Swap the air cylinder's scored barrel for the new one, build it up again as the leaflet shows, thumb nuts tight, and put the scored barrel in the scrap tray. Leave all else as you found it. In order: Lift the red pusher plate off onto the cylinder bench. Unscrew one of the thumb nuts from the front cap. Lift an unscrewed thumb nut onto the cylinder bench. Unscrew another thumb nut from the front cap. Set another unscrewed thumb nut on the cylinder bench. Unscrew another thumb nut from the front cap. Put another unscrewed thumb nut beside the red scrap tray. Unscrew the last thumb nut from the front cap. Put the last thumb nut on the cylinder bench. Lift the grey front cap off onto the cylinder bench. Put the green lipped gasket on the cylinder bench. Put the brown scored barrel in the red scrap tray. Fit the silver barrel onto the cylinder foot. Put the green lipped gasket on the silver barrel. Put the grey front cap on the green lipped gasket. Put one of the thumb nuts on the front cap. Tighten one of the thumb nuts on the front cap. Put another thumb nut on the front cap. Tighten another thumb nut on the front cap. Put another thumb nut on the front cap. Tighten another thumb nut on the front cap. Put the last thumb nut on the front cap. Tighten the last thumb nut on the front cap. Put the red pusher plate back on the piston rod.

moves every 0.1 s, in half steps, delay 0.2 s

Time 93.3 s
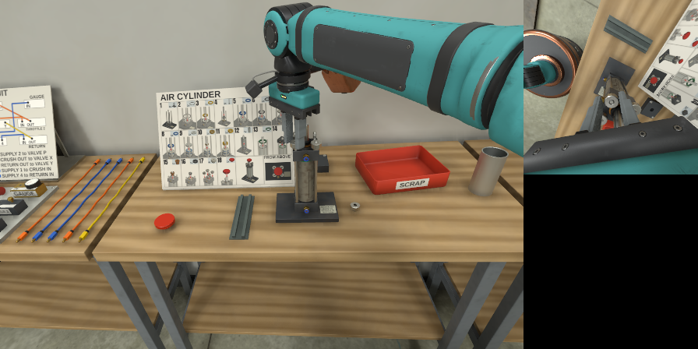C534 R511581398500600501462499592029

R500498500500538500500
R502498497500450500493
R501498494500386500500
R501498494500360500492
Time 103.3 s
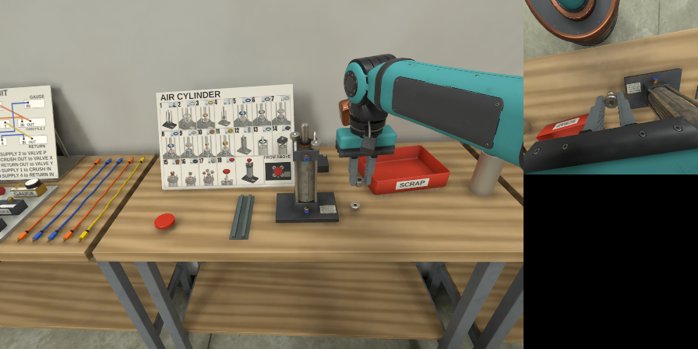C534 R548610387500600500400500503022

R502590497
R500564496
R499546497502502501510
R501526498
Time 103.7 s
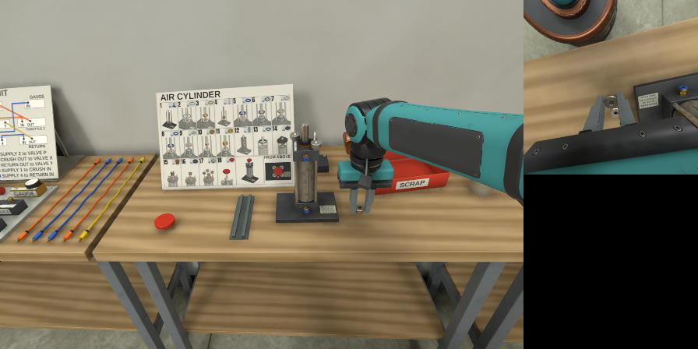C534 R549628387500600500400500507022

R501512498
hold
hold
hold
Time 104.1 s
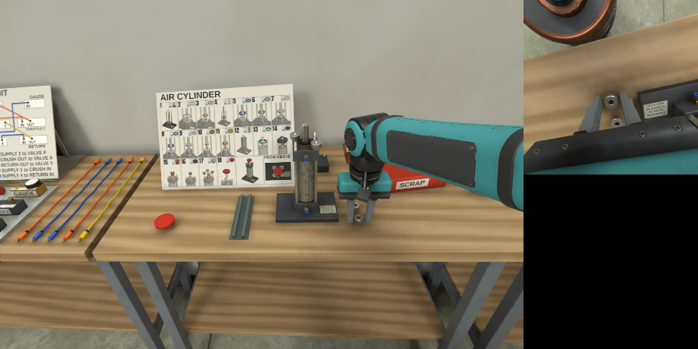C534 R549633387500600500400500508032

R501474498
R500448500
R498412499
R498388499500498500500
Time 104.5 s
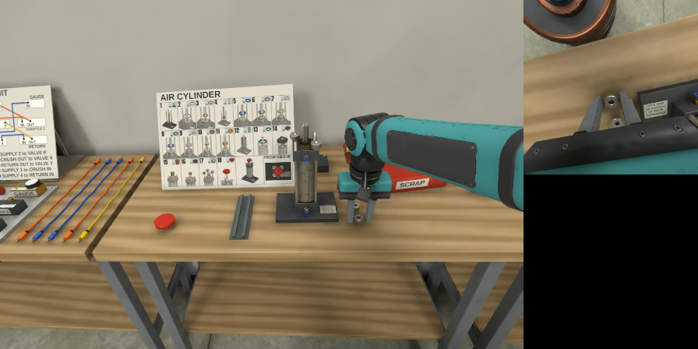C534 R549630387499600500400499508032

R495370501
R491362504500496500500
R485358510500496500500
R478358513500496500500
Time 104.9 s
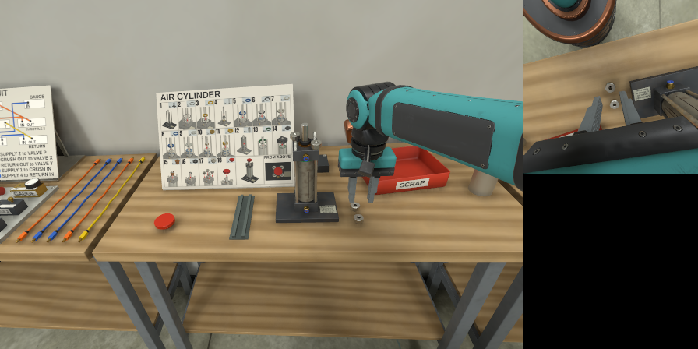C534 R548611387499600500400499507032

R467360520498496499500
R457364526
R442374535500496500500
R431384543500496500500
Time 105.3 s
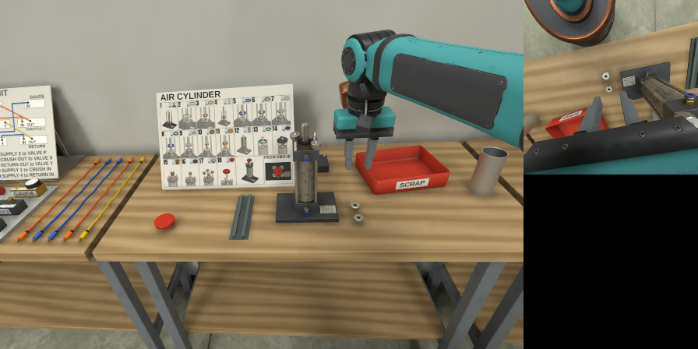C534 R544589391500600500400500505032

R415404554
R400426562500496500500
R390454567
R390476567499496502500
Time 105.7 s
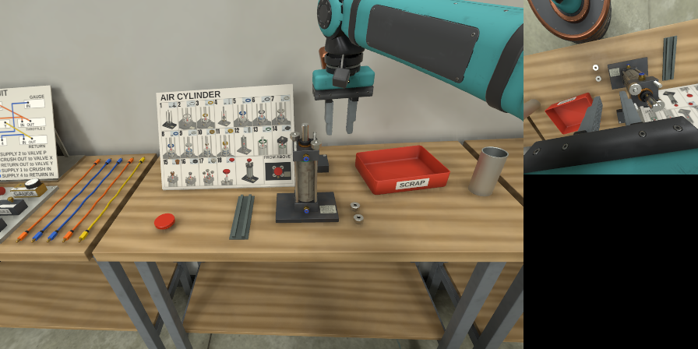C534 R531572399500600500400500503032

R405494558
R427506545
R454506526
hold
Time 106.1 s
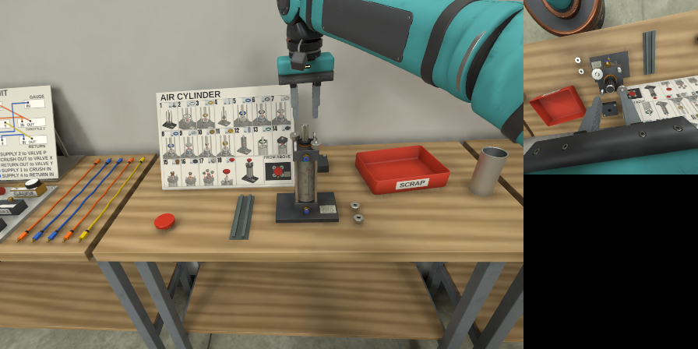C534 R516570409500600500400500501032

R493500503
hold
hold
hold
hold
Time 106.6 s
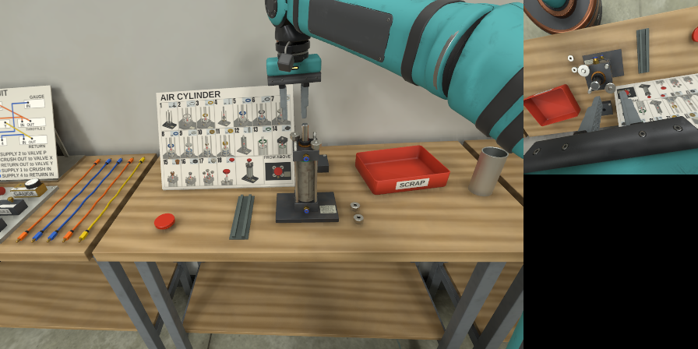C534 R513571410500600500400500501032

R501514498
R501532498
R501548498
R501554498
R502548497
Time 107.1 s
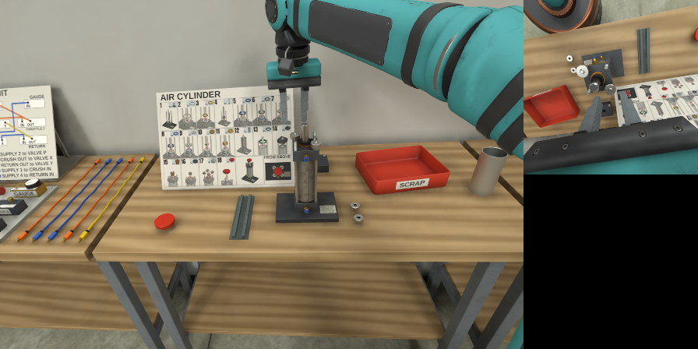C534 R513575411500600500400500501032

R501538498
R501524498
hold
hold
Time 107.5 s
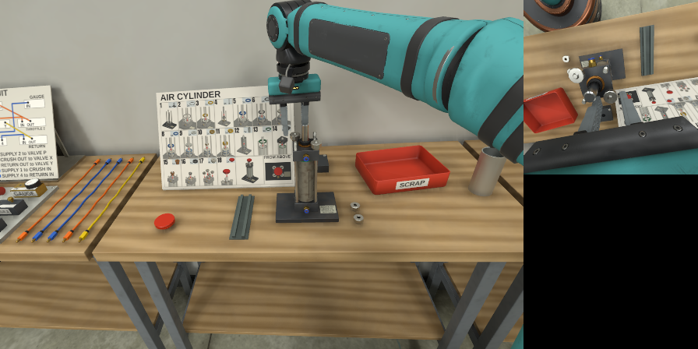C534 R513582410500600500400500501032

R502500497500500500468
hold
hold
R501498498
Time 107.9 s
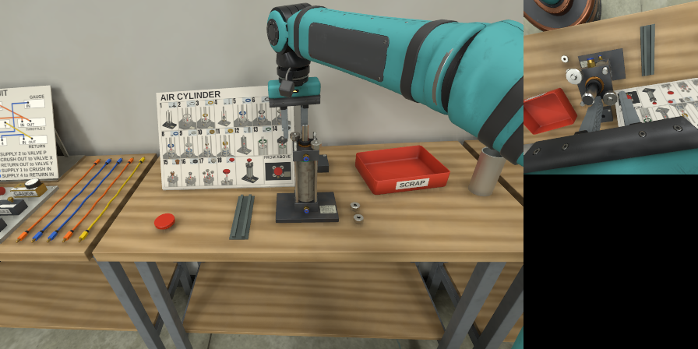C534 R513583410499600500400499501024

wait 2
R501498498500460500500
R499498497500420500500
R499498497500386500500
R499498497502376501500
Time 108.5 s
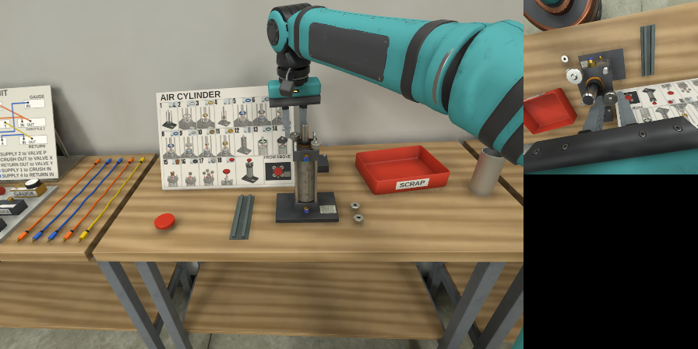C534 R513583410500600500400500492024

R499498497502374501500
R499498497500370500500
R500498496500370500500
R500498496500378500500
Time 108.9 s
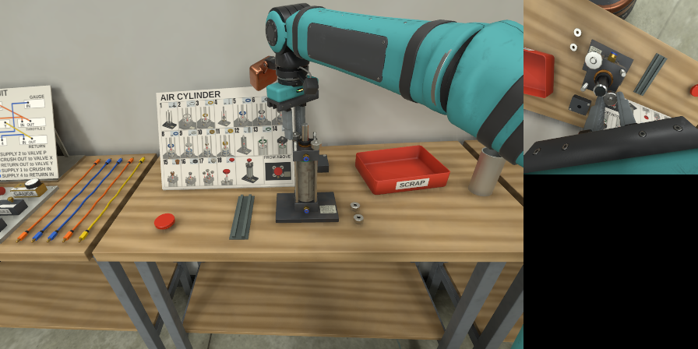C534 R512583410500600500428500431022

R500498496499412502500
hold
hold
R501498498500494500500
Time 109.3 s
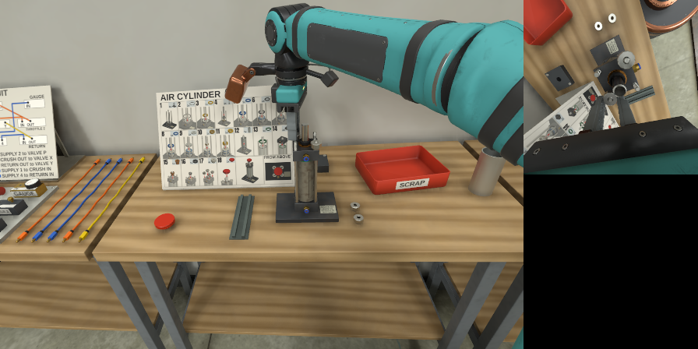C534 R512583410500600500481500402022

hold
hold
hold
R501498498500500500510
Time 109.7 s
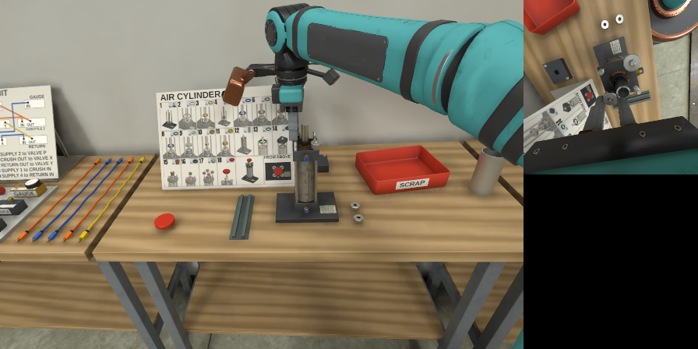C534 R512583410500600500486500401022

R501498498500500500506
hold
hold
R504496498500516500500
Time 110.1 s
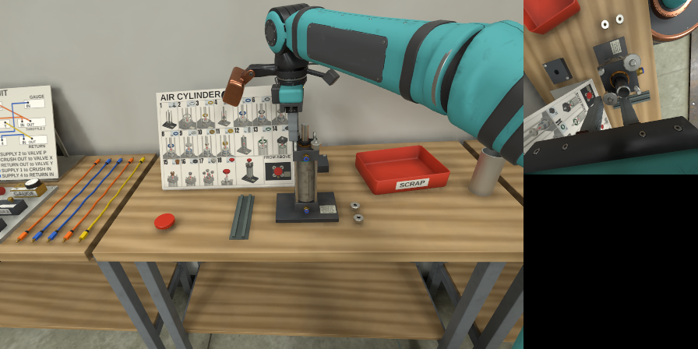C534 R512583410500600500486500401028

R504496498500542500500
R504498498500566500500
R504498498500580500500
R504498498500592500500
R504498498500606500500
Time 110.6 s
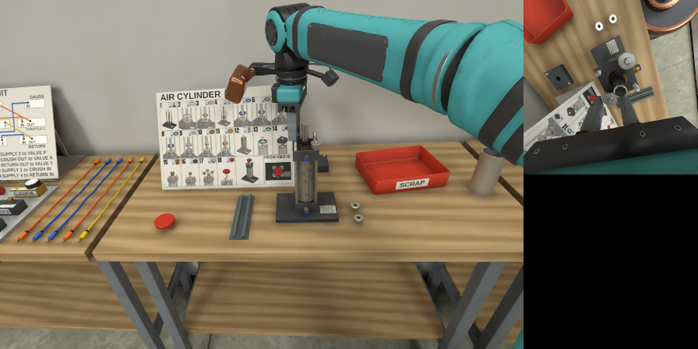C534 R512583410500600500463500407028

R504498498502614501500
R504498498502614501500
R501498498500594500500
R501496498500558500500
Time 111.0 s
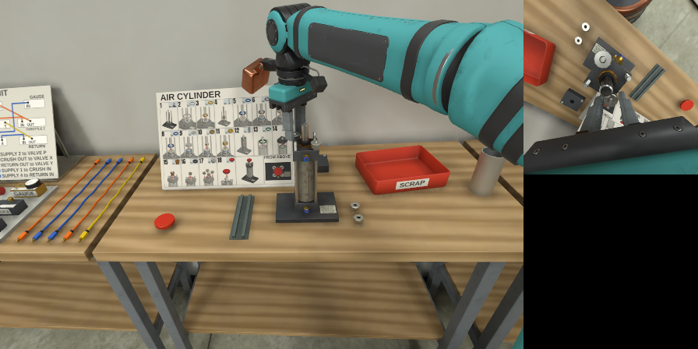C534 R513583410500600500418500442028

R501498498500528500500
hold
R501498498500502500472
hold
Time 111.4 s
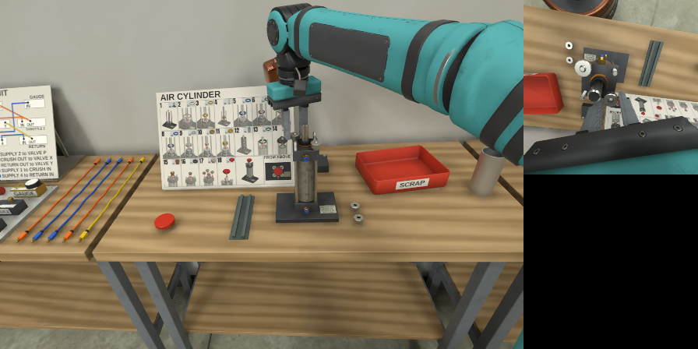C534 R513583410500600500404499473028

hold
hold
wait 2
R501498498500476500500
R501498498500450500500
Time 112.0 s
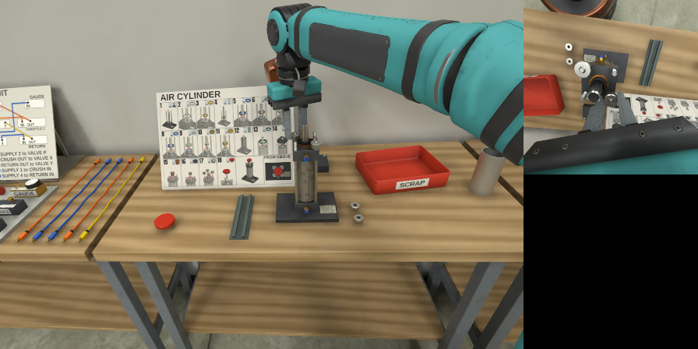C534 R513583410500600500404500473024

R501498498502430501500
R501498498502424501500
R501498498502424501500
R501498498500422500500
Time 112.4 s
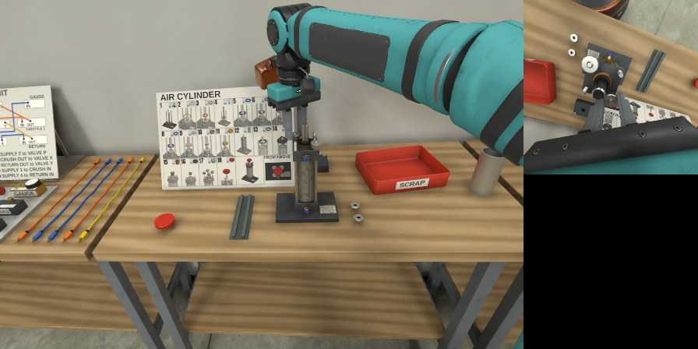C534 R513583410500600500417500445024

R501498498500422500500
R501498498500426500500
R501498498500448500500
R501498498500470500500
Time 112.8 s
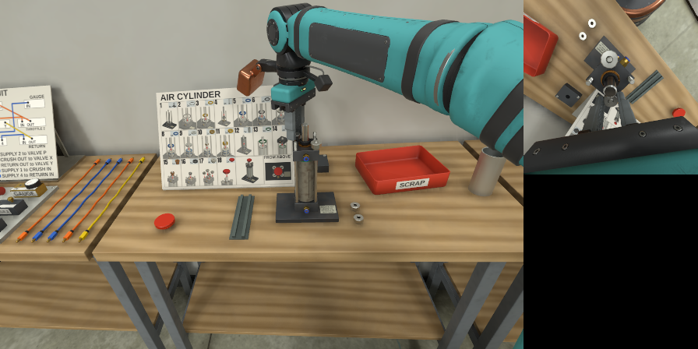C534 R513583410500600500447500415024

hold
hold
hold
hold
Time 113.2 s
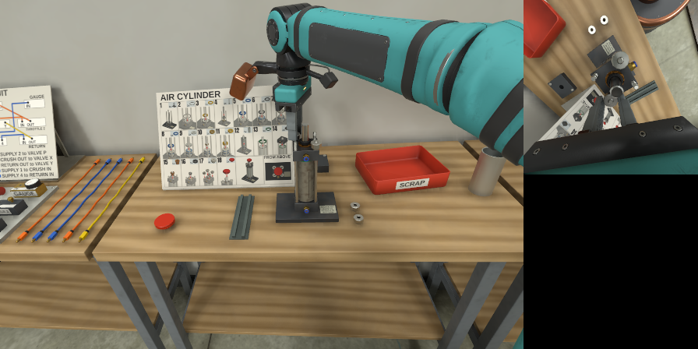C534 R513583410500600499459499409024

R497496501502500501510
R495494501502506501505
R495494501500534500500
R499494502500566500500
R502494501500590500500
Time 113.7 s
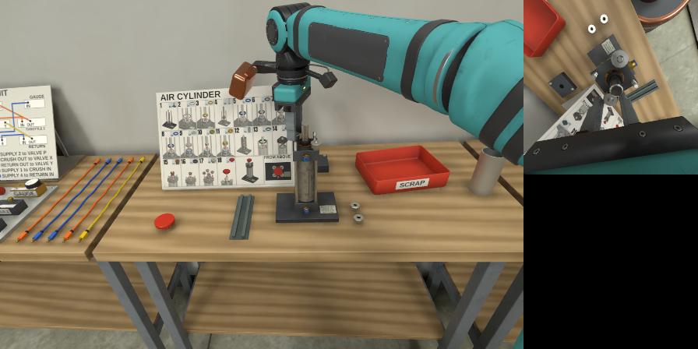C534 R512582410500600500455500411029

R503494502500600500500
R504496500500604500500
R504496500500604500500
R505498499500606500500
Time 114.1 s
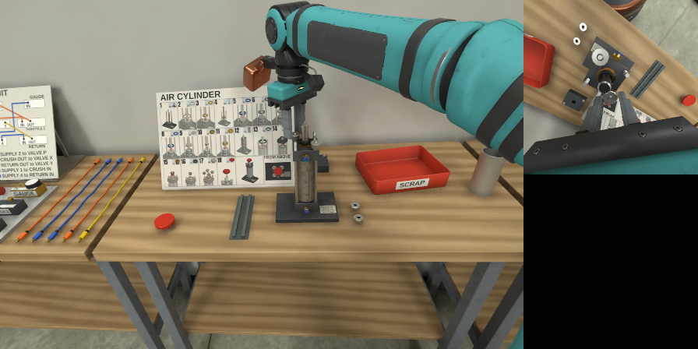C534 R512582411500600500416499445029

R505496499501606498500
R505498499501606498500
R504498498501592498496
R501498498500526500500
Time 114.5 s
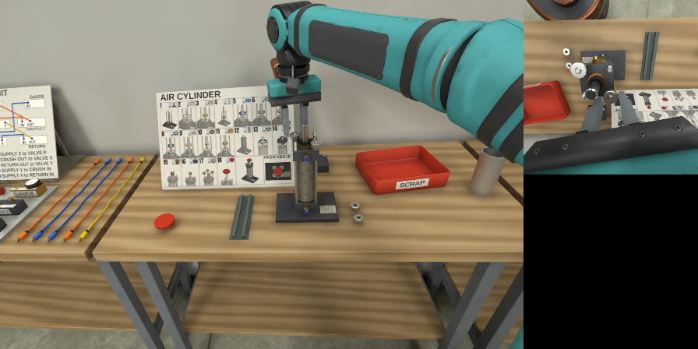C534 R513582411500600500400500501029

R499498497500450500494
R497498498500388500500
R497498498500360500500
R498498496500352500500
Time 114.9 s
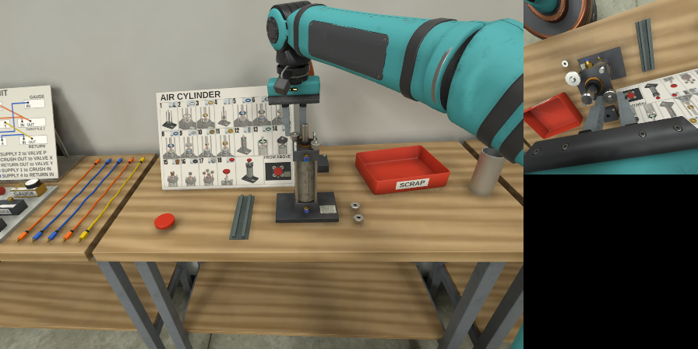C534 R513582411500600500400500495023

R498498496500352500494
R499498495501352503500
R499498495499352502500
R500498493499350502500
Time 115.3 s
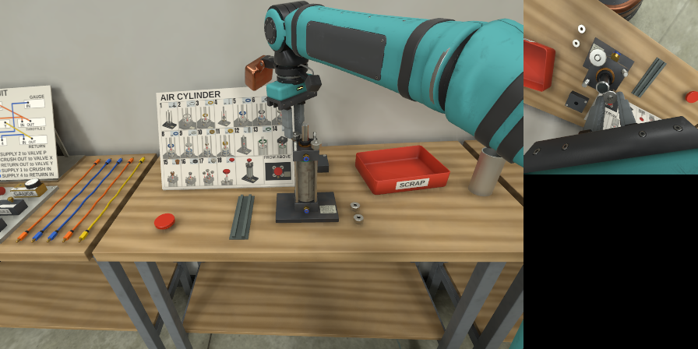C534 R512582410501600500436500423022

R501498494500366500490
R502498497499444502500
R503498499499534502510
R502498501500604500506
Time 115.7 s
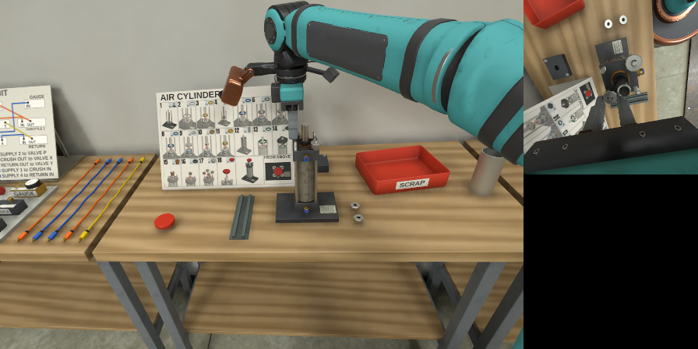C534 R512582410500600500502500400022

R503498502500636500500
R503498502500646500500
R503498502500648500500
R506498501500650500500
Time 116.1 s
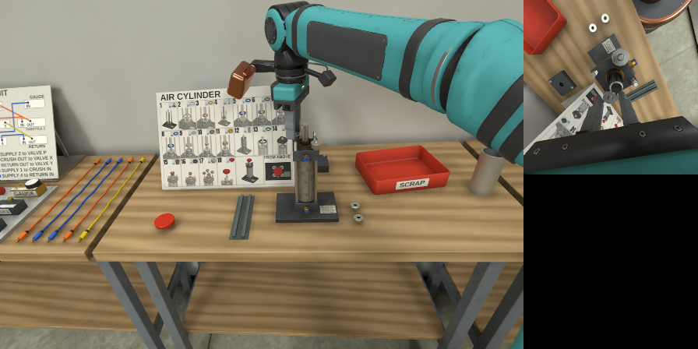C534 R512582410500600500443500418028

R506496501500650500500
R507496500500650500500
R505496499500634500497
R504498498501556498500
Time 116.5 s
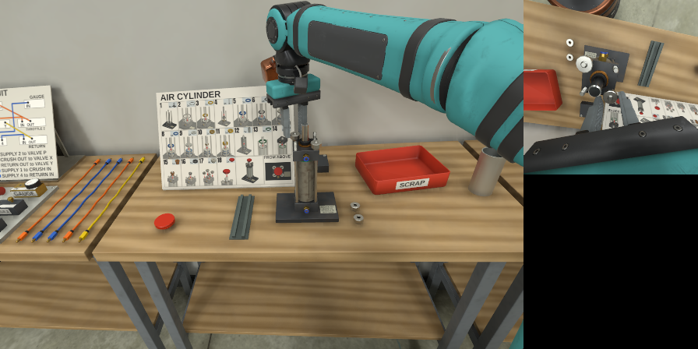C534 R513582411499600500401499488028

R499498497501466498493
R498498496501396498500
R498498496500362500500
R498498496500352500500
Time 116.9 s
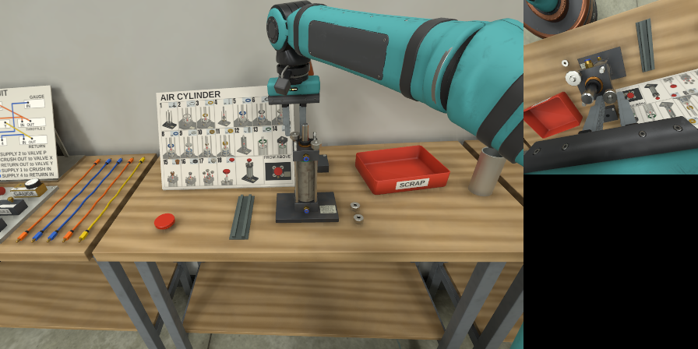C534 R513582411500600500400500495023

R498498496499350502494
R499498495499350502500
R499498495499352502500
R500498493499352502500
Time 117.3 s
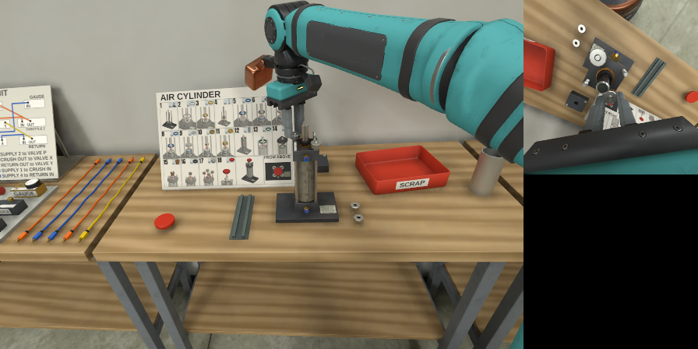C534 R512582410500600500437500423022

R501498494499366502490
R502498497499444502500
R503498499500534500510
R502498501500604500506
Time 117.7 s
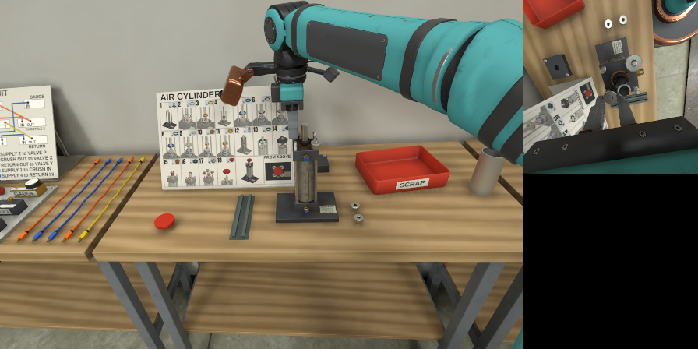C534 R512582410500600500503500400022

R503498502500636500500
R503498502500646500500
R503498502500650500500
R504498500500650500500
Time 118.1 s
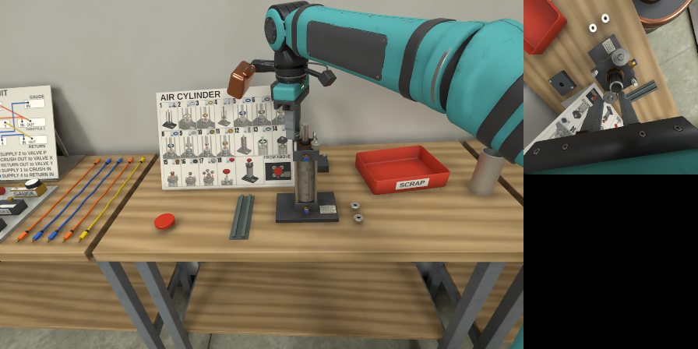C534 R512582410500600500443500418028

R504498500500650500500
R507496500500648500500
R505496499500634500497
R504496498501556498500
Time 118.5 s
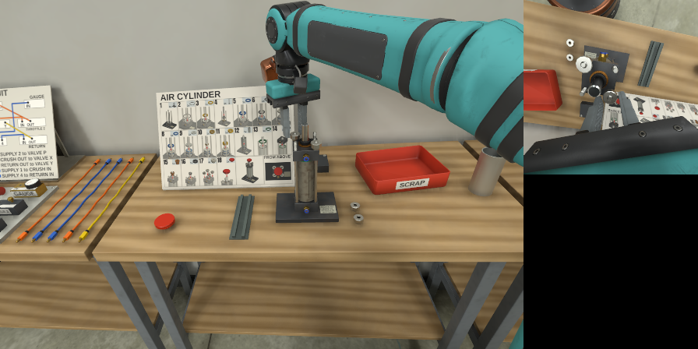C534 R512582411500600500401500488028

R501498498501466498493
R499498497501396498500
R497498498500364500500
R498498496500354500500
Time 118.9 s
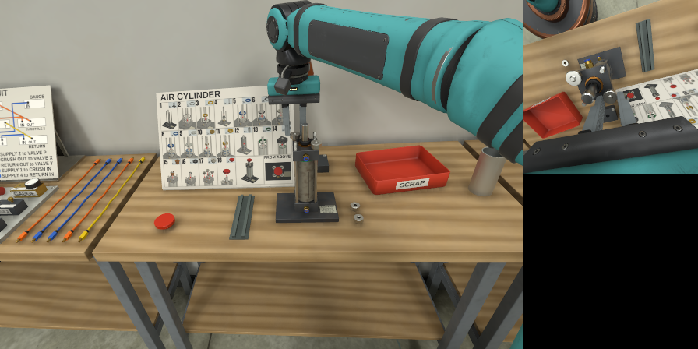C534 R513582411500600500400500494023

R498498496501350503494
R499498495501350503500
R499498495499350502500
R500498493500352500500
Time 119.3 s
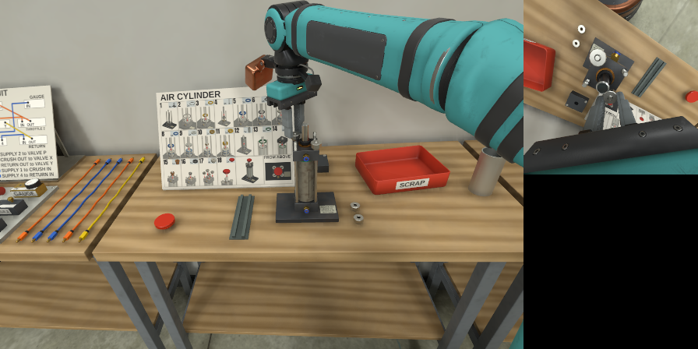C534 R512582410500600500436500423022

R501498494500366500490
R502498497500444500500
R503498499500534500510
R502498501499604502506
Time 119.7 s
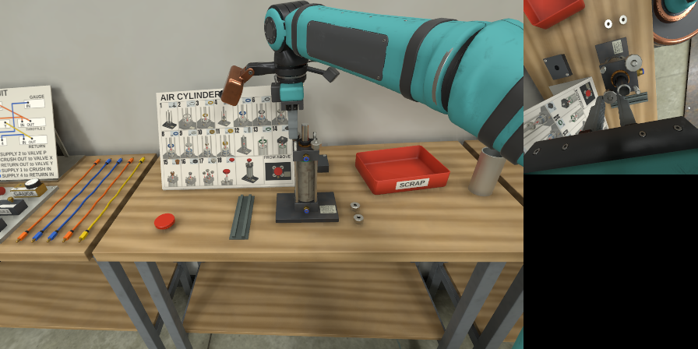C534 R512582410500600500502500400022

R503498502499636502500
R503498502500646500500
R503498502500648500500
R504498500500650500500
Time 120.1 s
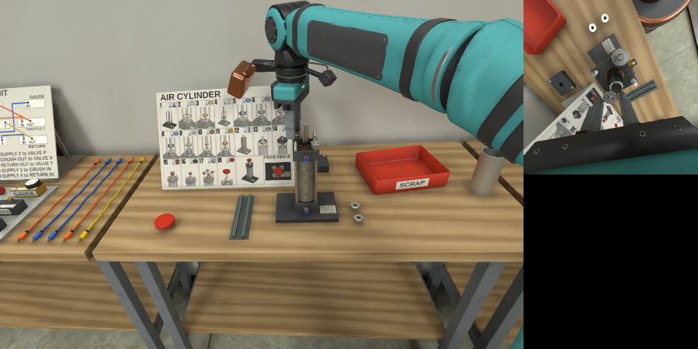C534 R512582410500600500442499418028

R504498500500650500500
R507498500500650500500
R507498500501634498497
R504496498501556498500
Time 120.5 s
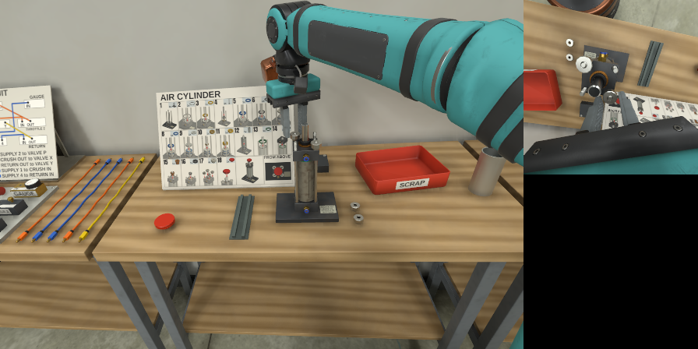C534 R512582411499600500401499488028

R499496497501466498493
R497498498500394500500
R498498496500362500500
R498498496500354500500
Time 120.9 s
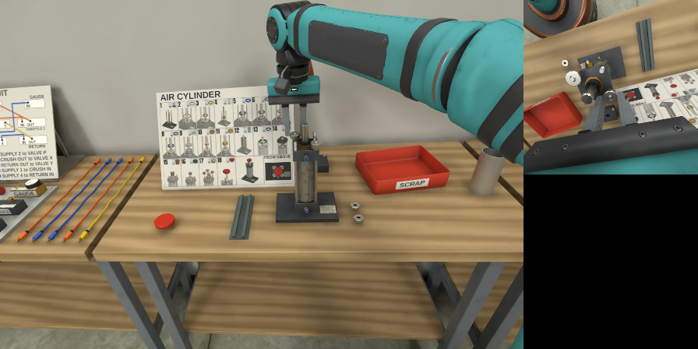C534 R513582411500600500400500494024

R499498495500352500493
R499498495499350502500
R499498495499358502500
R500498496499398502500
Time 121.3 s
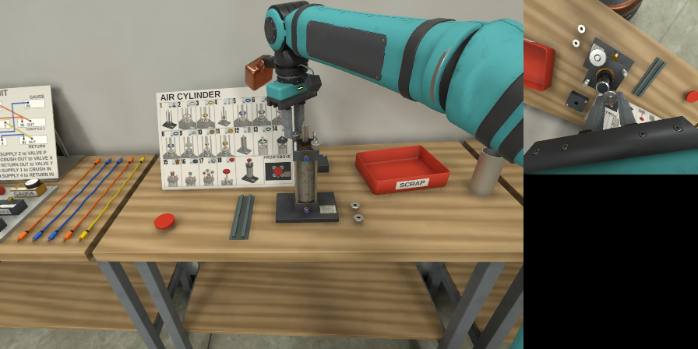C534 R512582410500600500436500423022

R500498496499442502500
hold
hold
hold
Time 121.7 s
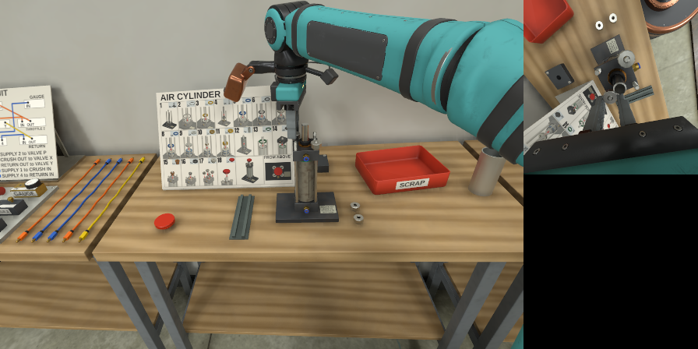C534 R512582410500600500476500403022

hold
R502498497500454500500
R502498497500424500490
R502498497500462500500
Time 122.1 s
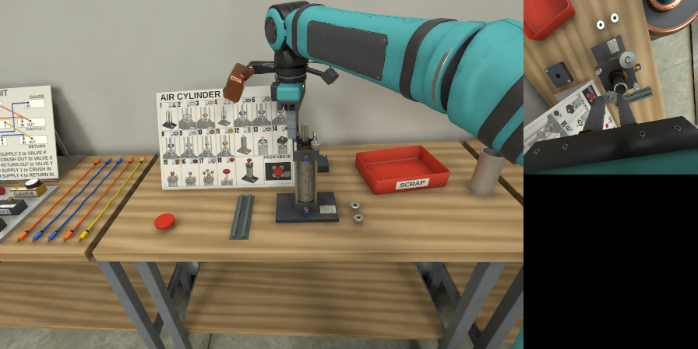C534 R512582410500600500481500402022

R503498499500540500510
R502498501500606500506
R502498504500636500500
R503498502500646500500
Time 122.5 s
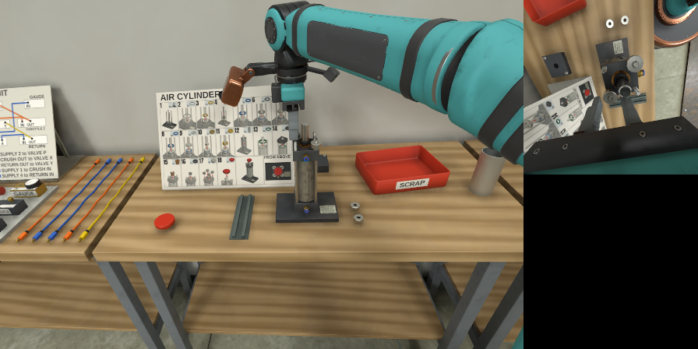C534 R512582410500600500479500402028

R505496503500648500500
R504496500500650500500
R505496499500650500500
R505498499500650500500
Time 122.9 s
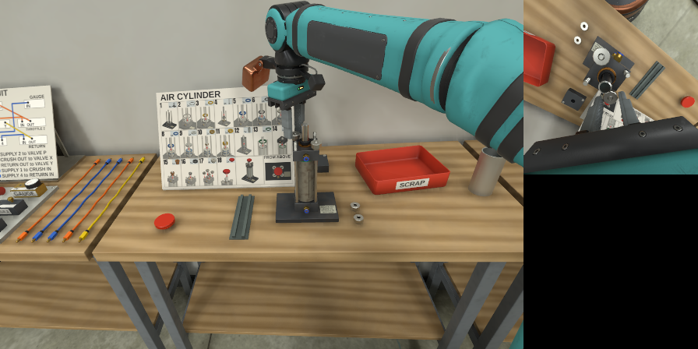C534 R512582411500600500414500449028

R505498499501634498497
R504498498501556498500
R501498498501466498493
R499498497500394500500
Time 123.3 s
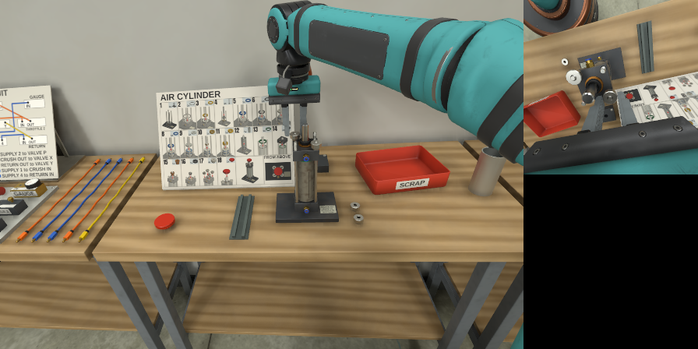C534 R513582411500600500402500518025

R497498498500362500500
R498498496500354500500
R498498496500352500493
R499498495499350502500
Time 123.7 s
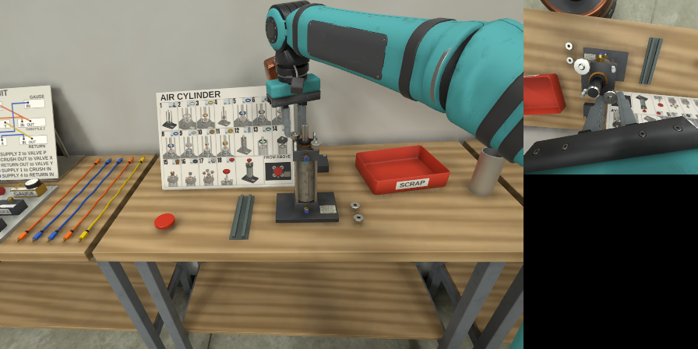C534 R512582411500600500411500455023

R499498495499350502500
R500498493499350502500
R501498494500366500490
R502498497500444500500
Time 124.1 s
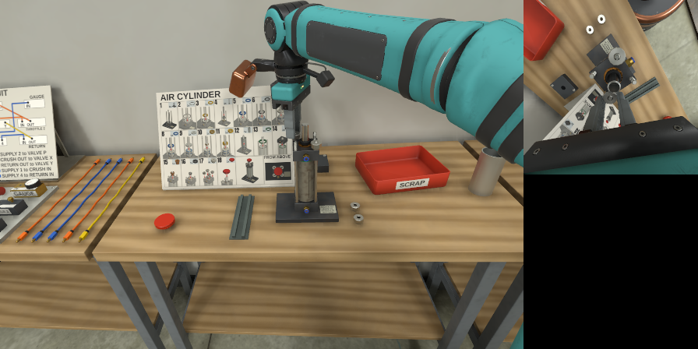C534 R512582410500600500473500404022

R503498499499534502510
R502498501499604502506
R503498502500636500500
R503498502500646500500
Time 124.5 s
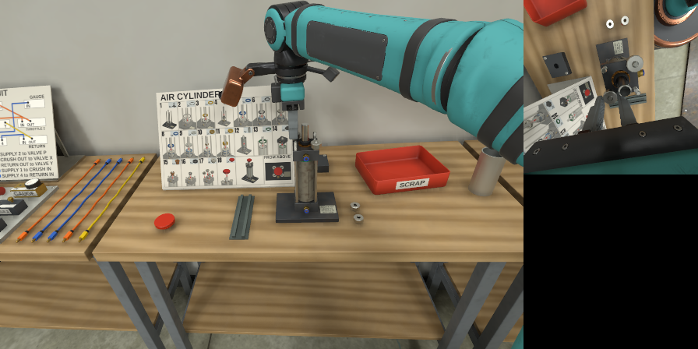C534 R512582410500600500480500402028

R503496502500650500500
R506496501500650500500
R506496501500650500500
R507498500501650498500
